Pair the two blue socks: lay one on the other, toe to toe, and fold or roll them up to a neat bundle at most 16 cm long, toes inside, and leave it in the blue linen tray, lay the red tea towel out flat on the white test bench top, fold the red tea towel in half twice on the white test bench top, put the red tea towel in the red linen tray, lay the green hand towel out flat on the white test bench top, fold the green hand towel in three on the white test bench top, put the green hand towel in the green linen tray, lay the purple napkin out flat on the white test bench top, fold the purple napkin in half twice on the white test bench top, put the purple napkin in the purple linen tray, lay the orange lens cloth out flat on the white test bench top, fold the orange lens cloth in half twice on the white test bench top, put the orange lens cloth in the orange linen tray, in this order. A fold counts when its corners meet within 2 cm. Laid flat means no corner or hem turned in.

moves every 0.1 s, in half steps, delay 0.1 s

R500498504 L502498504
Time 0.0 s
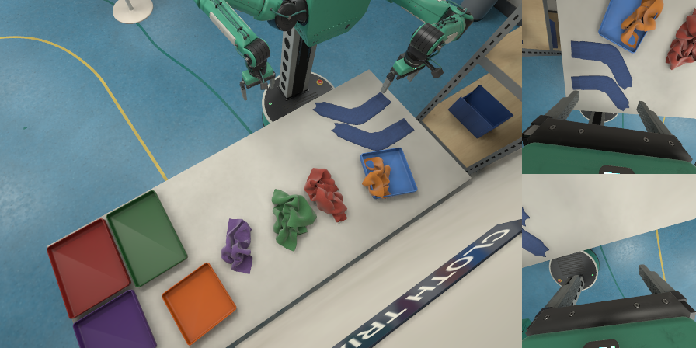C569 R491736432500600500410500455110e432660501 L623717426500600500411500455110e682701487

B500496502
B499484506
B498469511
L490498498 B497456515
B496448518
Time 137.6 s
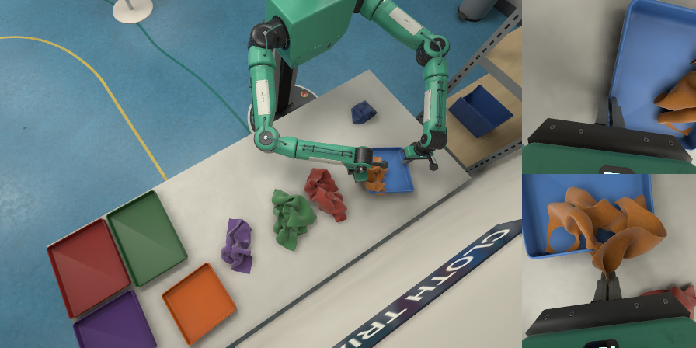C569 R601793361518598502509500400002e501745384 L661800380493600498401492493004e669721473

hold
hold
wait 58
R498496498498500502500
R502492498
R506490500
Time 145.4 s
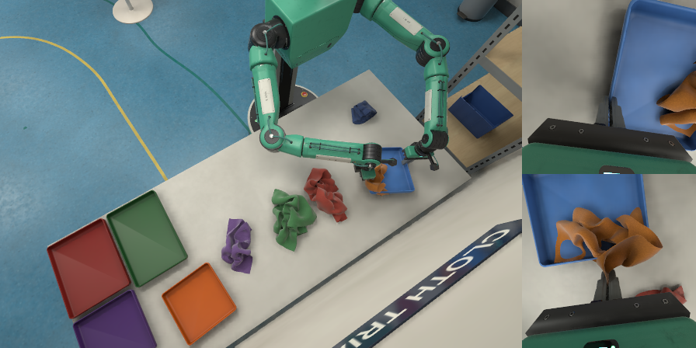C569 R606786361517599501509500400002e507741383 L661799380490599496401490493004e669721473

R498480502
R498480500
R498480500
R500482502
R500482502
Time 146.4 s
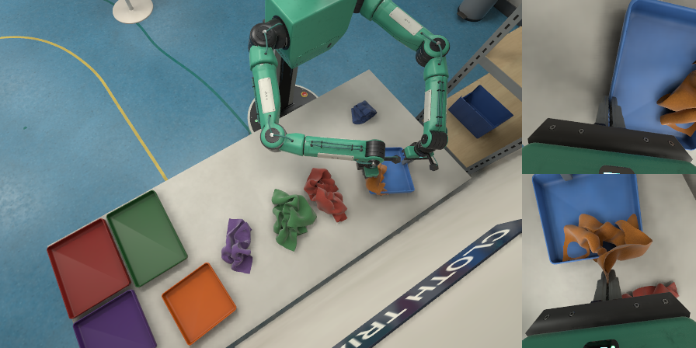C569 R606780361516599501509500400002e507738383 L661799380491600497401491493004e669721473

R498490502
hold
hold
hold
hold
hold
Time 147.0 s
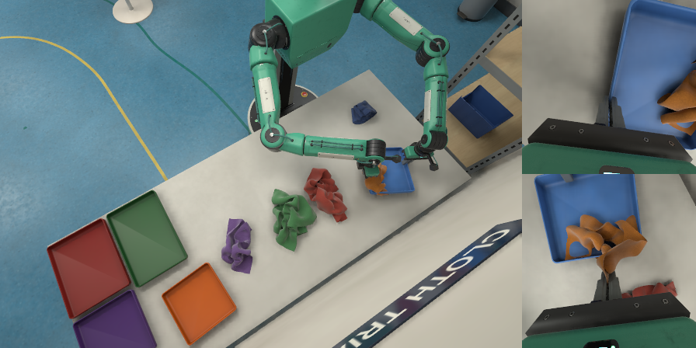C569 R606778361516599501509500400002e507738382 L661800380492600497401492493004e669721473

hold
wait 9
R496494502
R494490502
R494486502
R494484502
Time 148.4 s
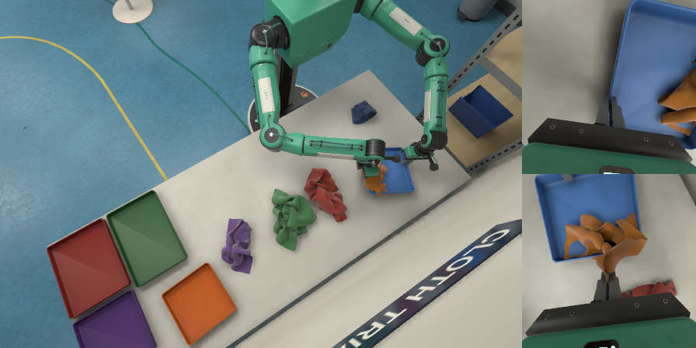C569 R606778361516599501509500400002e507738382 L661799380492600497401491493004e669721473

R492484500
R492484500
R492484502
R492482502
R490482500
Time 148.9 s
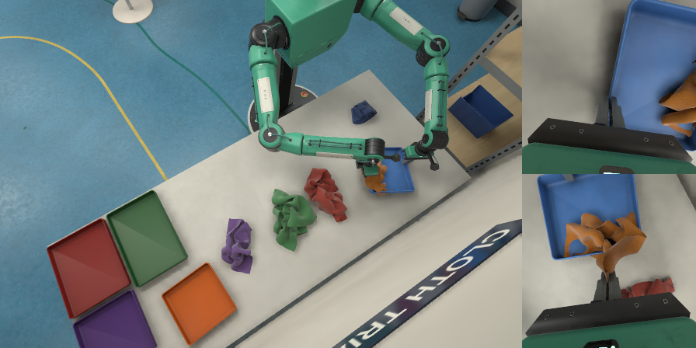C569 R604775361516599501509500400002e505737382 L661799380490599496401490493004e669721473

R490482500
R492482500
R492482502
R500500502 L500498504500500500500
R504504502
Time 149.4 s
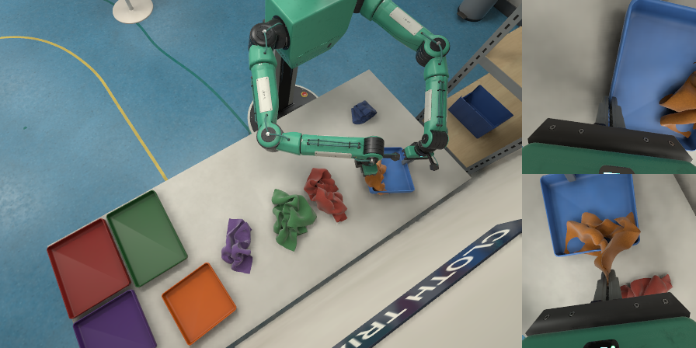C569 R603773360517599501509500400002e504736382 L661799380490599496401489493004e669722473

hold
hold
hold
hold
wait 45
R498502502 L502496502
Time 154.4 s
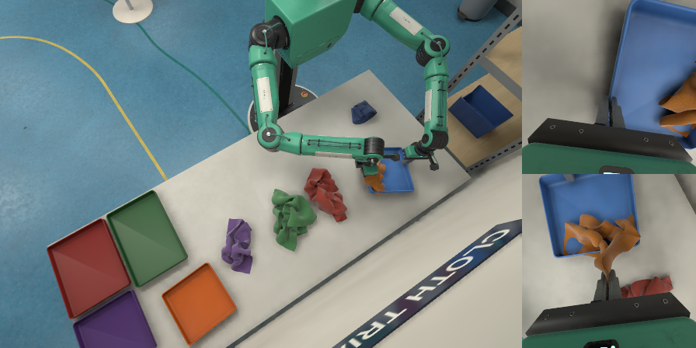C569 R603774360516599501509500400002e505736382 L661799380490599497401490493004e669722473

R498508502 L504498504500498496500
R494516504 L504498504502498494500
R492522506 L506498504502498494500
R490524506 L506498504502498494500
R490522504 L506498504
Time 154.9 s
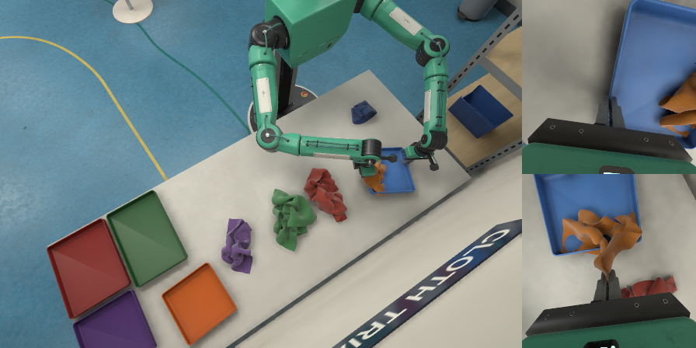C569 R602779361517599501509500400002e504738382 L662800380494600498401494492004e669721473

R492524504 L506496504502500496500
R492526506 L508498504502498494500
R492526504 L506498504
R490522504 L506498504500500496500
R492518504 L504496504500500496500
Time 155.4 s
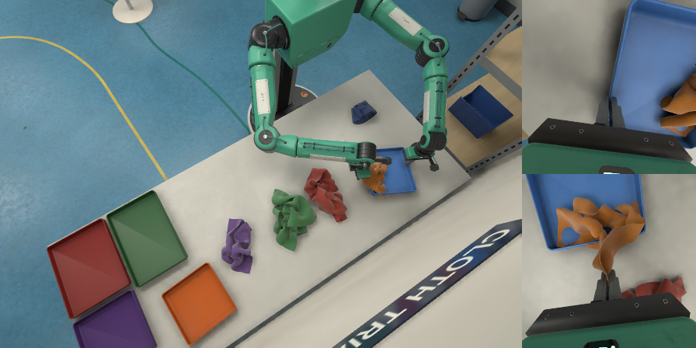C569 R600786361517599501509500400002e501743383 L664800381499600500400499491004e668721472

R494512504 L502494504500498498500
R498506502
hold
hold
hold
hold
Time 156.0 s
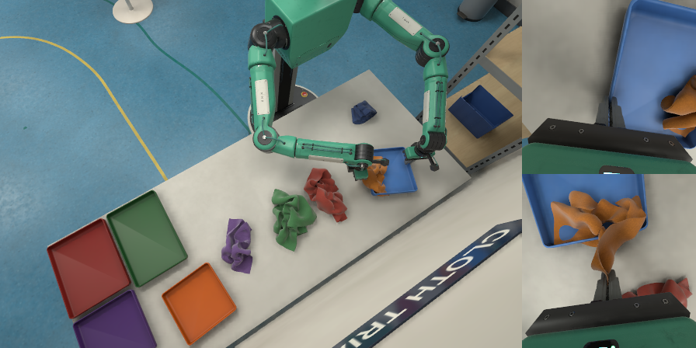C569 R599789361517599501509500400002e500744383 L665800381501600500400501491004e668720472

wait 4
R496498504
R492498504
R490498504
R488500504
R488500504 L502496504
R486500502
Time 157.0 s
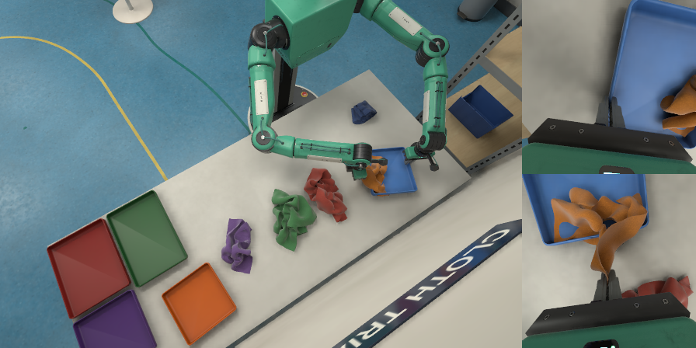C569 R598789362517599501509500400002e498744383 L665800381500600500400500491004e668720472

R486500502
R486502504
R486500504
R484500502 L506496504
R482500502 L508496504
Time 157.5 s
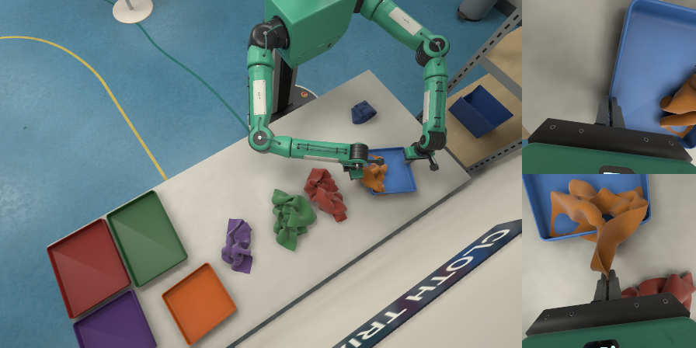C569 R595790363517598501509500400002e495745384 L664800381499600500400499492004e668720472

R482500502
R480498500
R480498500
R478500500
R478500500 L518500506
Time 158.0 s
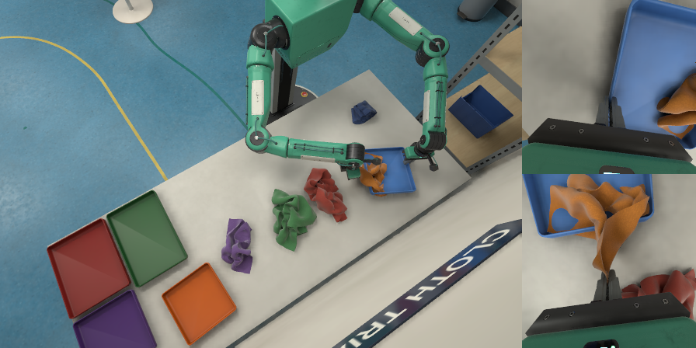C569 R593790363518598502509500400002e492745384 L663799381498600499400498492004e668720472

R476500498
R476500498 L520498508
R474500498
R472500498
R472500496
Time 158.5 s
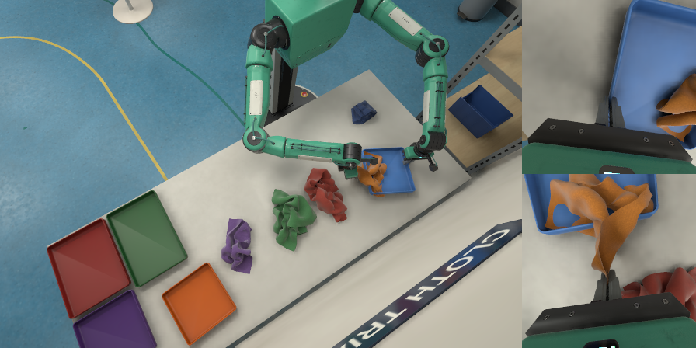C569 R591791364519598502509500400002e489746384 L663799380498600499400498492004e668721472

R480500500 L510498504
R480500500
R480498502
R482498502 L512498508
R482498500
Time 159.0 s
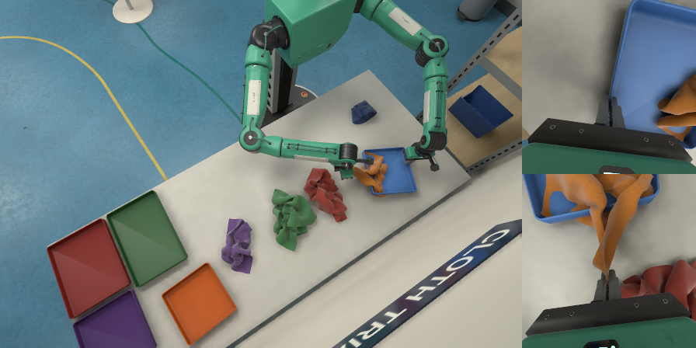C569 R587792364518598502509500400002e486746384 L664800381499600500400499492004e668721472

R484498498
L516498506
hold
hold
hold
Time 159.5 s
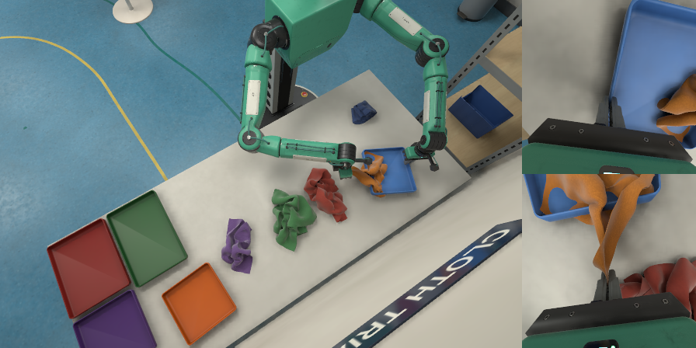C569 R586793364518598502509500400002e485746385 L664800381499600500400498492004e668721472

hold
hold
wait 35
R486496498
R482494498
R480492498
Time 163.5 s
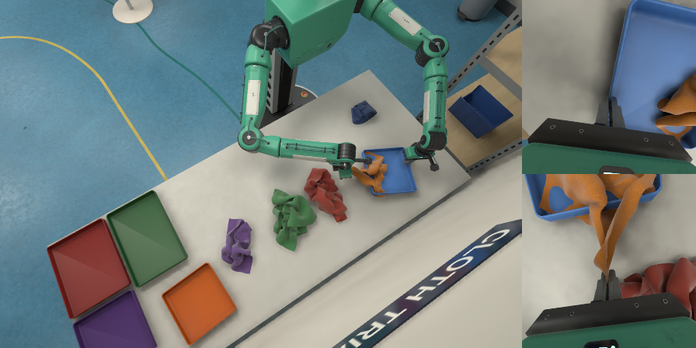C569 R585792365518598502509500400002e484746385 L664800381498600500400498491004e668721472

R478492498
R476492498e488490498
R474492498e488488498
R478490500 L516498506
R480492502
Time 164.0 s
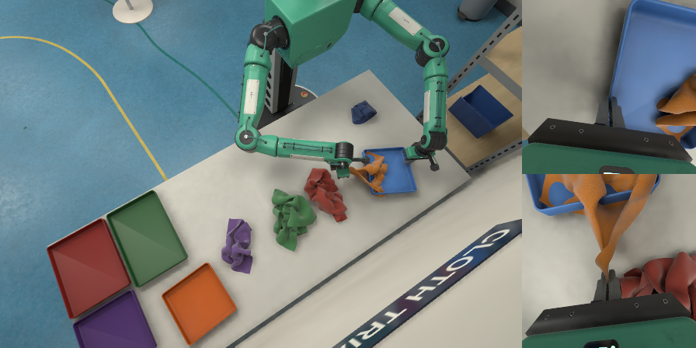C569 R583791365518598501509500400002e482745385 L664799381498600499400498492004e668721472

R478492500 L518500508
R476490498
R476490498
R474490498
R474490498
